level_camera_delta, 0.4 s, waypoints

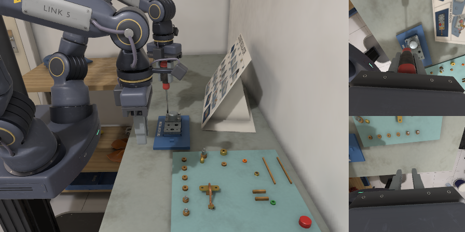R -81 303 487, 0 100 0, -1 0 -100, 24. L -43 317 878, 0 100 0, 87 0 -50, 29. Base. Camera 1350, -2 47 88, 100 4 0

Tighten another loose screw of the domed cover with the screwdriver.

R500500500500500500500 L499502501500610500472 B500500500
